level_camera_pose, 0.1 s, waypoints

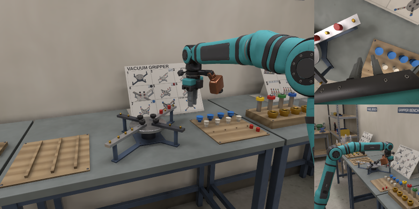R 159 303 961, 0 100 0, 65 0 76, 26. Camera 412, -1 30 95, 100 2 0
R540576490500600500565500576026

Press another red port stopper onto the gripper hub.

R573582482500600500574500567026
